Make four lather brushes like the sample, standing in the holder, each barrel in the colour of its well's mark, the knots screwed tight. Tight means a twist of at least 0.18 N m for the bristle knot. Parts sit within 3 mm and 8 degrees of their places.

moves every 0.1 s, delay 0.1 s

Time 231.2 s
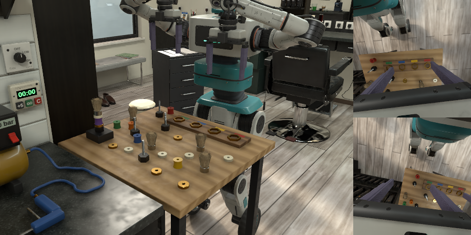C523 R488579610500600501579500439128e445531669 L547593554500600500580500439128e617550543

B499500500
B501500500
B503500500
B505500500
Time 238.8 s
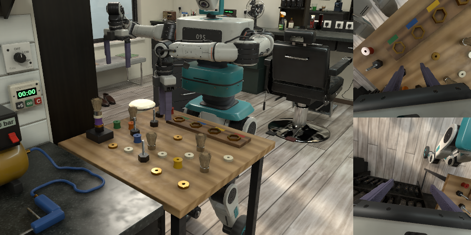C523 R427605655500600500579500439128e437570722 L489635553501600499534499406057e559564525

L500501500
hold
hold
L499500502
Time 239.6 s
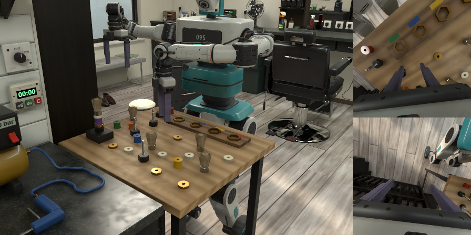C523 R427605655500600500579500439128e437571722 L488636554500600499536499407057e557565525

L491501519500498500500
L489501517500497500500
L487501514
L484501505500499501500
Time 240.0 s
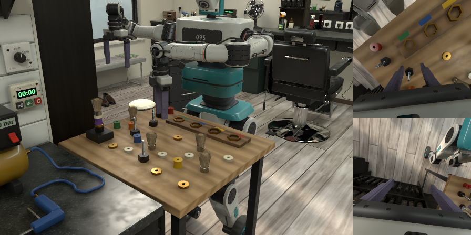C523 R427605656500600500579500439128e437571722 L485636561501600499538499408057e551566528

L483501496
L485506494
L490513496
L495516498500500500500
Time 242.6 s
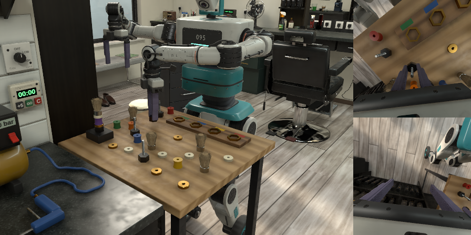C523 R427605655500600500579500439128e437571722 L477637562500600499540499408031e546567532

L531487494500491500500e526490485
L537494493501490499500e531493484
L538497492501489499500
L538498492500489499500
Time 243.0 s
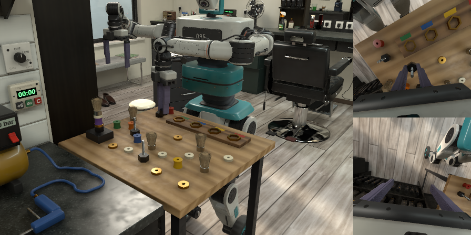C523 R427605655500600500579500439128e437570722 L490631559499600499552500414031e557563525

L538498492500489499500
L539500493500489499500
L538501494500490499500
L536502494500490499500
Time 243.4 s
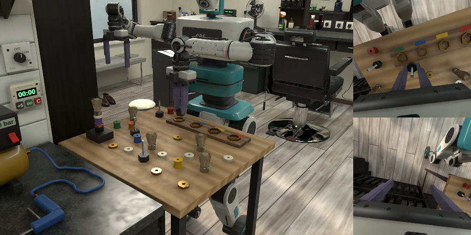C523 R427605656500600500579500439128e437570722 L504630556499600499564500423031e573563520

L529508494501492499500
L520515496501495499500
L510516498500497499500
L502511499
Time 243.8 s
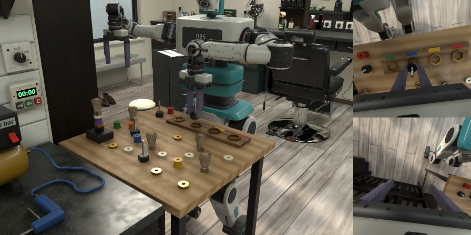C523 R427605655500600500579500439128e437570722 L519633554500600500574500432031e586566518

L500505500
hold
hold
L500502500
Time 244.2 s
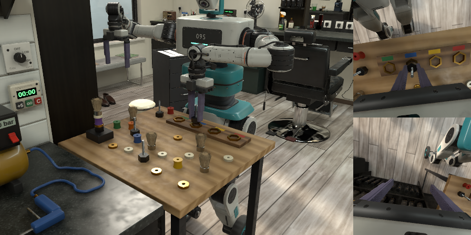C523 R427605655500600500579500439128e437570722 L520637553501600500575499434031e586567518

L501504500
L501505500
L500504500e501498499
L500502500
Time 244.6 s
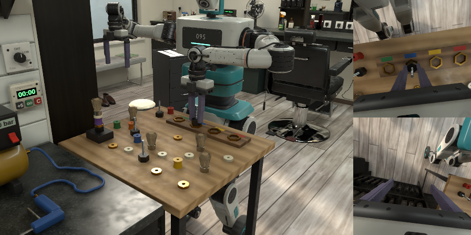C523 R427605655500600500579500439128e437570722 L520639553501600500575499434031e586568518

hold
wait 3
L500501500
L500502500
L499503500
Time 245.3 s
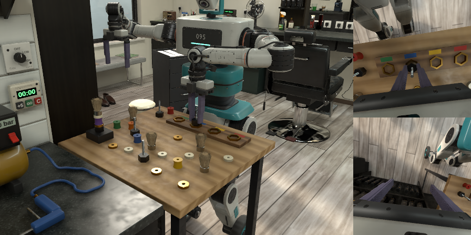C523 R427605655500600500579500439128e437570722 L520639553501600500575499434031e586567518

L499504500
L500504500
hold
L500501500
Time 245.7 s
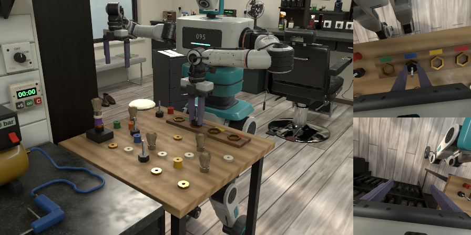C523 R427605655500600500579500439128e437570722 L520641553501600500575499434031e586568518

hold
hold
hold
L500500500500500500523
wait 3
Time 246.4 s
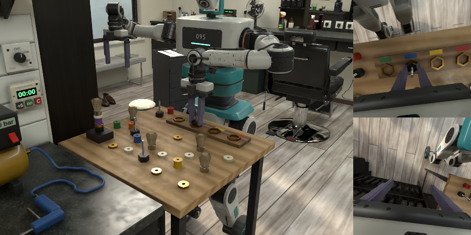C523 R427605655500600500579500439128e437570722 L520641553501600500575499434031e586568518

hold
hold
hold
hold
L500495500
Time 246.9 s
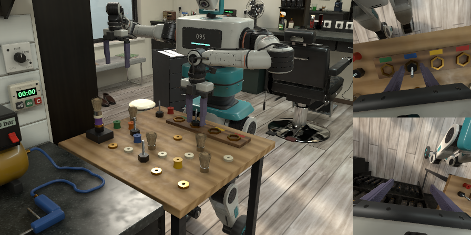C523 R427605655500600500579500439128e437570722 L520641553501600500575499434054e586568518

L500489500
L500479500
L500471500
L499463500
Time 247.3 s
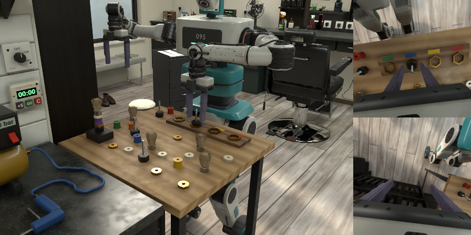C523 R427605655500600500579500439128e437570722 L520634553500600499575499434054e586566518

L497461502500501500500
L488470511500506500500
L477482520500511500500e468487505
L471492525500514500500e461491507
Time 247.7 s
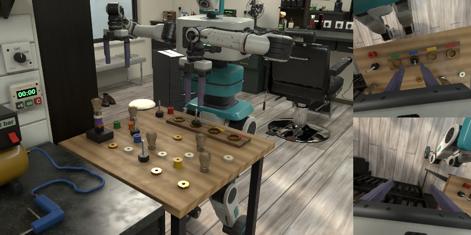C523 R427605655500600500579500439128e437570722 L517620557500600499571500429054e583559519

L471498528500515500500e459496509
L470501528500515500500e458498512
L468501528501515500500
L467501529501515500500
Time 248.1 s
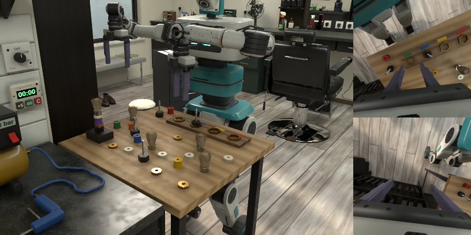C523 R427605655500600500579500439128e437570722 L503619569501600499553499415054e565556523

L467500529500515501500
L468499530500515501500
L469500529500514501500
L475512524500511501500
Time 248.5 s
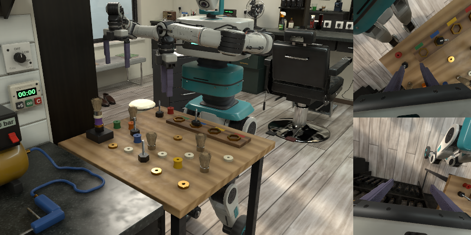C523 R427605655500600500579500439128e437570722 L489619582501600499532499405054e547556532

L482526517500508501500
L490536508e491515506
L497540501
L499539499
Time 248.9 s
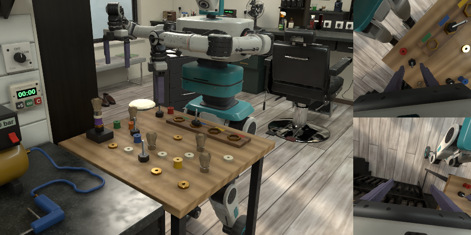C523 R427605656500600500579500439128e437571722 L482631588501600499522499403054e538561538

L499534500
L499524500
L500514500500501500500
L500506500
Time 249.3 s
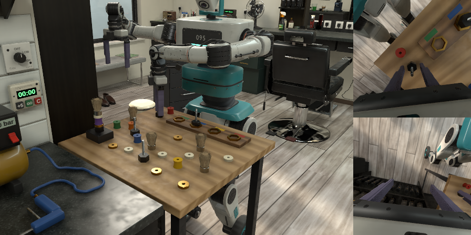C523 R427605655500600500579500439128e437571722 L482644588500600499522499403054e537569538

hold
hold
L500500500500500500460
L500500500500500500460
L500500500500500500460
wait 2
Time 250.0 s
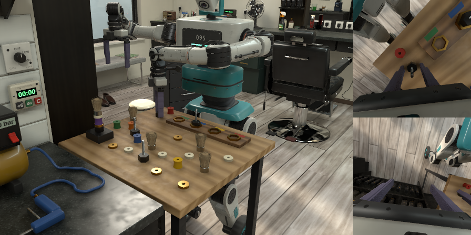C523 R427605655500600500579500439128e437571722 L482645588500600499522499402046e537570538

L500500500500500500465
hold
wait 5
L500495499
L500489499
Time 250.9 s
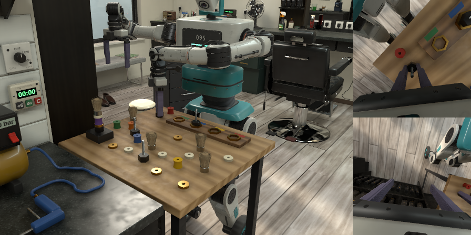C523 R427605655500600500579500439128e437571722 L482645588500600499522499402031e537570538

L500479499
L501473499500498500500
L507475495500493500500
L513481489500489500500
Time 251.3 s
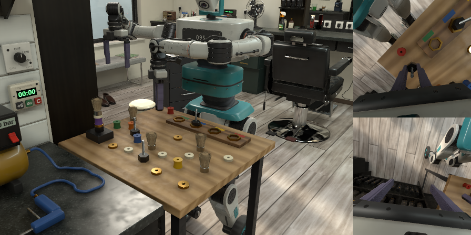C523 R427605656500600500579500439128e437571722 L482635587500600499524499403031e538566538

L517489485500487500500e518491486
L519495484500485499500e519494486
L519500484500485499500e520498486
L518502483500485500500e521500487
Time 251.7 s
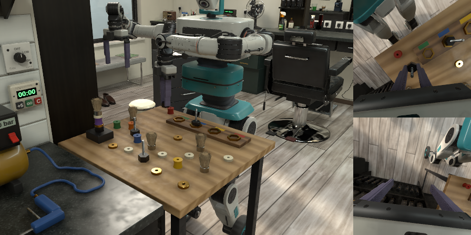C523 R427605655500600500579500439128e437570722 L490631580500600499544499410031e545562532

L517502483500485500500e521499488
L517501484500485499500
L517500484500486499500
L518502484500486500500
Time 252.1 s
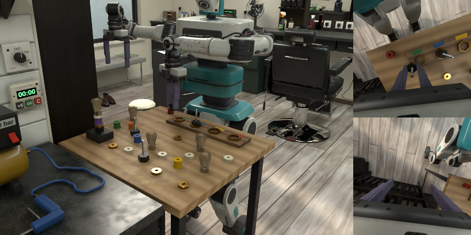C523 R427605655500600500579500439128e437571722 L498632573500600499563499423031e555562527

L515509487500488500500
L510516492500492499500
L504516496500496499500
L501512499
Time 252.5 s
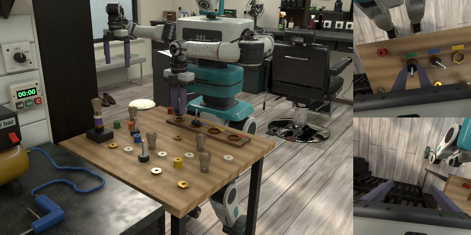C523 R427605655500600500579500439128e437571722 L503636568501600500575499433031e562564523

L500506500
hold
L500500500
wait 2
L501500500
L501501500
hold
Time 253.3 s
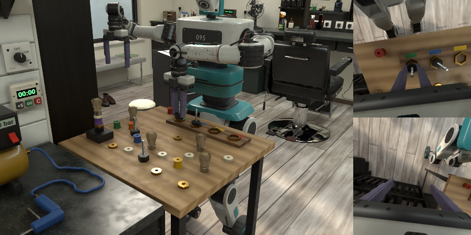C523 R427605655500600500579500439128e437571722 L503639568501600500575499434031e562566523

hold
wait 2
L501501500
L501502501
L500502501
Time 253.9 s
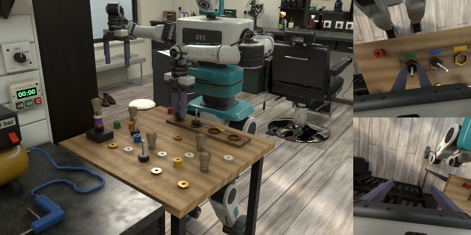C523 R427605655500600500579500439128e437571722 L504639568501600500575499434031e563566523

L499503500
L500503500
L501504500
L500503500
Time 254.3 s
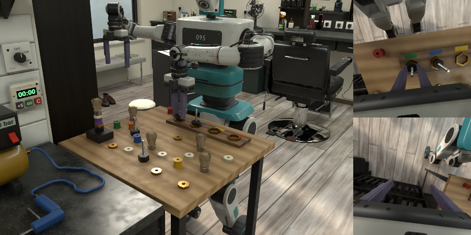C523 R427605655500600500579500439128e437571722 L503641568500600499575499434031e562567523

L500502500
hold
hold
hold
L500500500500500500523
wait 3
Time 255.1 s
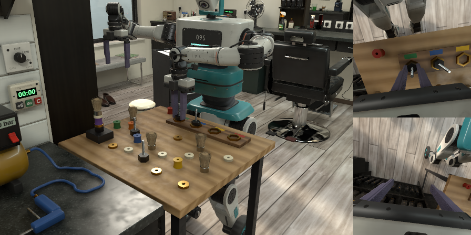C523 R427605655500600500579500439128e437571722 L503641568501600500575499434031e562567523

hold
hold
hold
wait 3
L500495500
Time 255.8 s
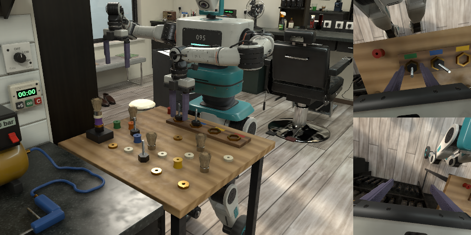C523 R427605655500600500579500439128e437571722 L503641568501600500575499434054e562567523

L500489500
L500479500
L500471500
L500464500
